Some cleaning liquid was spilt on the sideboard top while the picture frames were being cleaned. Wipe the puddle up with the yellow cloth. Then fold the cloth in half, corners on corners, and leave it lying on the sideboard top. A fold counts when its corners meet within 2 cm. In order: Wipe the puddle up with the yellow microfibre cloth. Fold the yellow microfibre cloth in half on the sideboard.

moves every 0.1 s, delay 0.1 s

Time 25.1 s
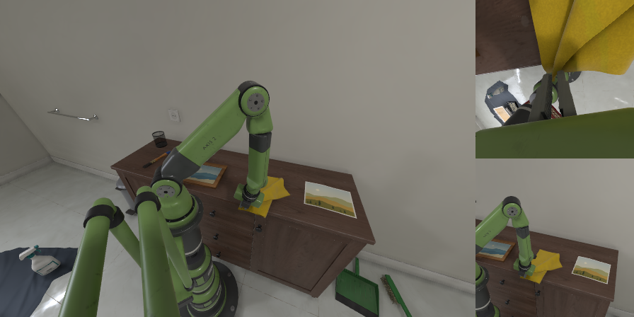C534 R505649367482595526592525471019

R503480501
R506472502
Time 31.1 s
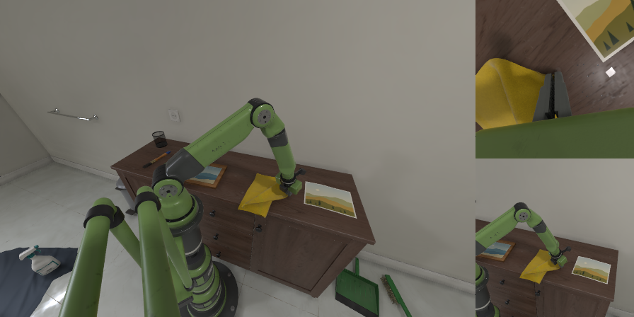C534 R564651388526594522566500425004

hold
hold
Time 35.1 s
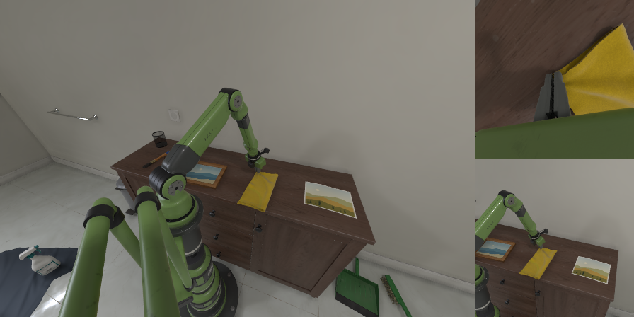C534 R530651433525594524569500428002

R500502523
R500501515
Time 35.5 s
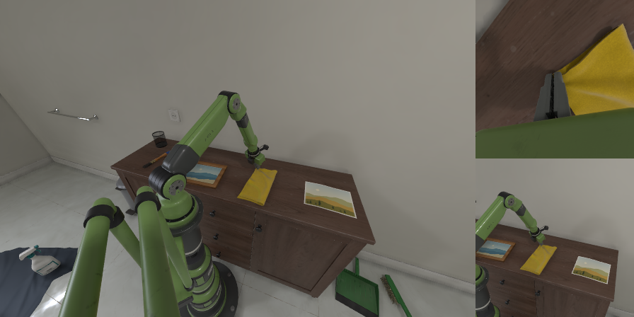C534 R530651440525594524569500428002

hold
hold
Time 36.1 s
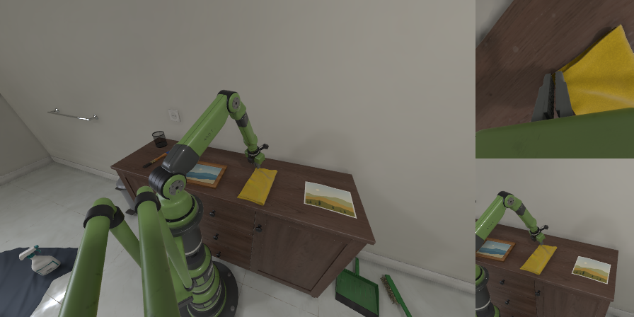C534 R530650440525594524569500428007

R499492500
hold
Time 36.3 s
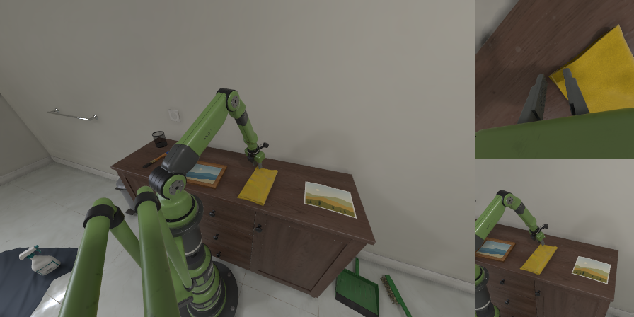C534 R530647440525594524569500428033

hold
hold
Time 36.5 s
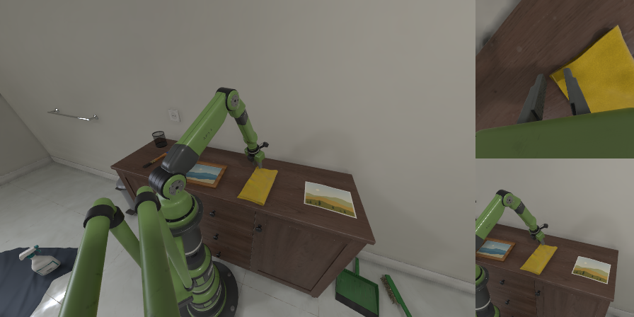C534 R530647440525594524569500428033

R500488499500500500520
R500476499
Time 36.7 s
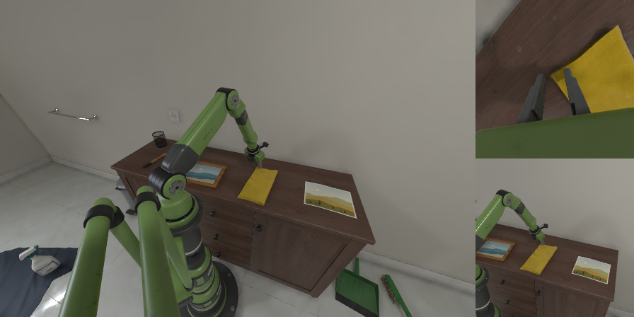C534 R530647440525594524569500428033

R499463499
R496459499
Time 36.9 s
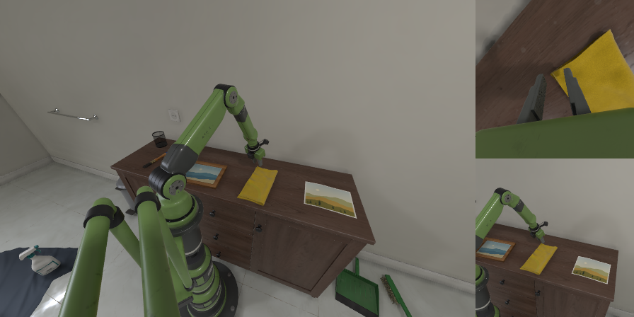C534 R530641440525594524569500428037

R489456497
R482458493
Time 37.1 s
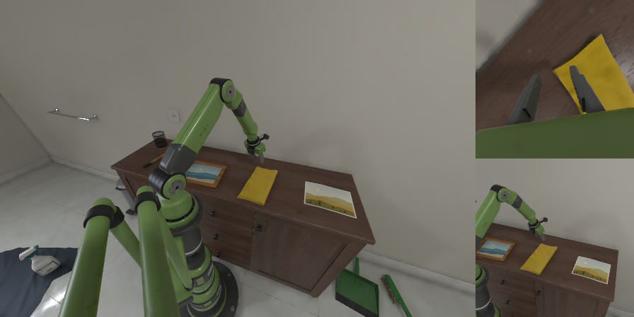C534 R529634440525594524569500428053

R475461490
R471465489
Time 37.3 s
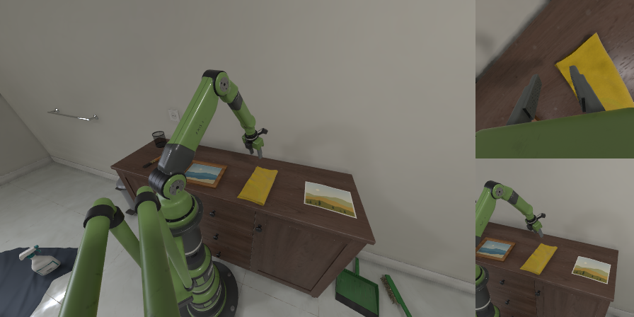C534 R526626439525594524569500428053

R474472490
R480479492
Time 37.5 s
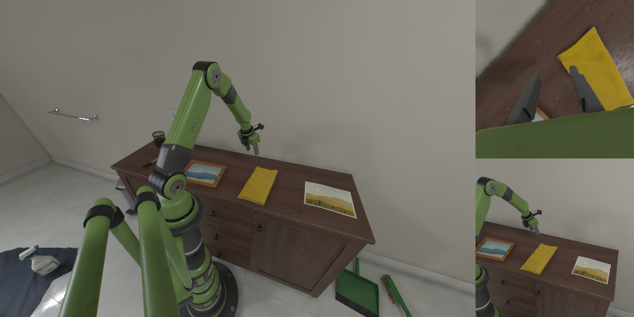C534 R519617436525594524569500428053

R490489496
hold
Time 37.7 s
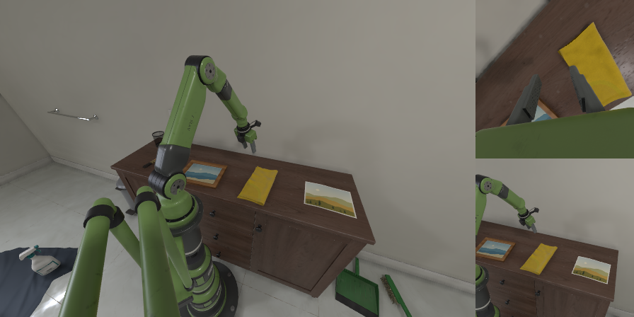C534 R515613434525594524569500428053

hold
hold
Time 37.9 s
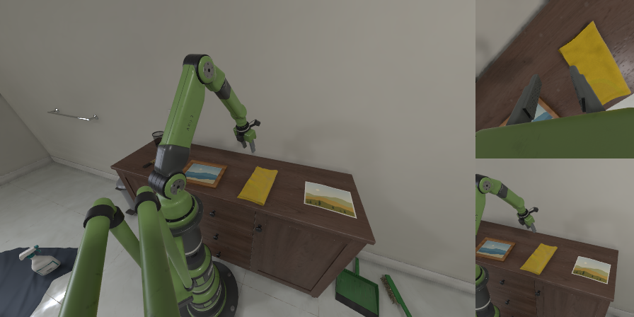C534 R515613434525594524569500428053

R500500500
hold
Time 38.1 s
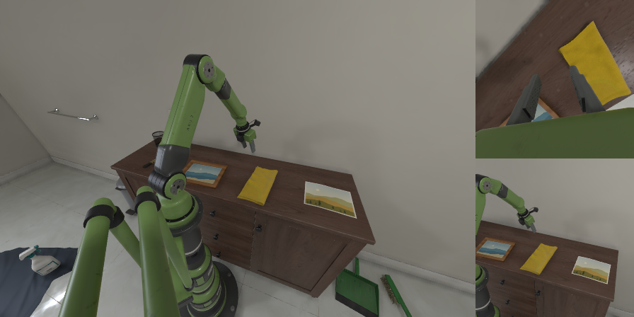C534 R515613434525594524569500428053

hold
hold
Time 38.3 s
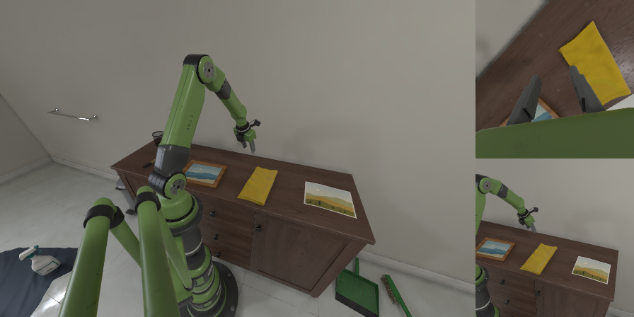C534 R515613434525594524569500428053

hold
hold
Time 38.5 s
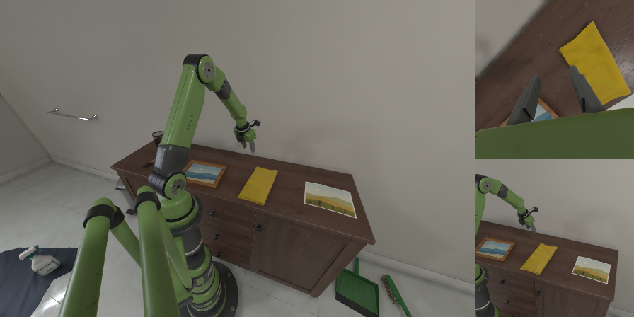C534 R515613434525594524569500428053

hold
hold
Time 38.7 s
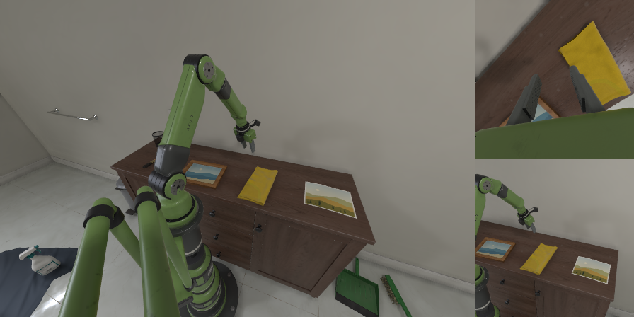C534 R515613434525594524569500428053

hold
hold
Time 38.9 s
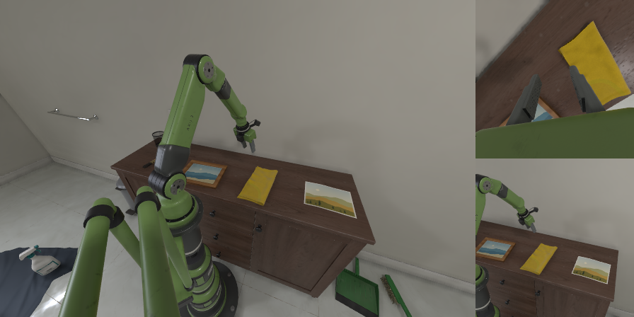C534 R515613434525594524569500428053

hold
hold
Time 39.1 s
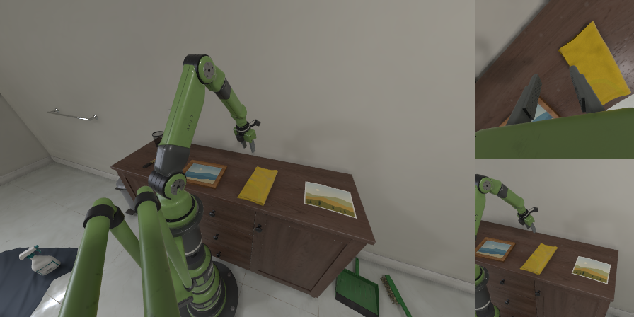C534 R515613434525594524569500428053

hold
